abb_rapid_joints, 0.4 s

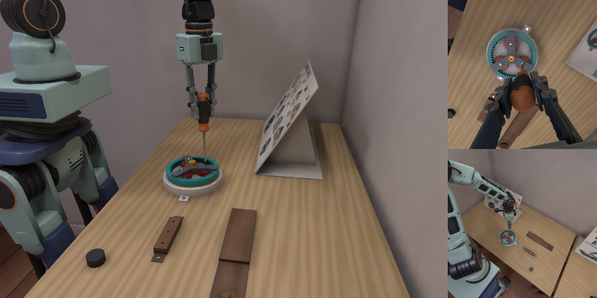R joints -57 31 -55 127 40 41 18, 397 67 215, 0 0 -100, 70 72 0, 31. Torso joints 450. Base. Camera 600 -701 466, -17 89 -42, 98 19 -1
MoveAbsJ [-56.9,31.1,-54.5,127.3,40.3,40.7,18.3], vmax, fine, tool0;
g_MoveTo 31.3;
Set_torso [449.5];
Set_base [0.0,0.0,0.0];

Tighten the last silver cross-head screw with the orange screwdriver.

MoveAbsJ [-58.2,29.9,-55.7,127.6,38.8,41.1,19.0], vmax, fine, tool0;
g_MoveTo 20.1;
Set_base [-0.1,0.1,0.0];
